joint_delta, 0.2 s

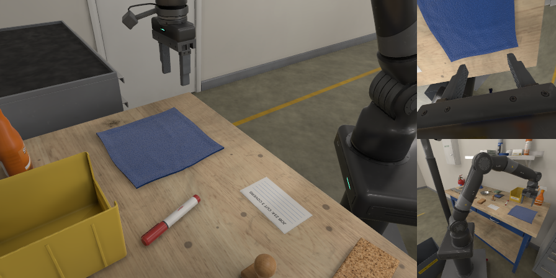R joints -19 22 -7 87 3 71 -36, 618 143 1056, 0 0 -100, 74 -68 0, 72. Camera 425 784 1353, 13 -80 -59, -98 -18 2

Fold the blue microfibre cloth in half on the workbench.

R513565501447506483493460
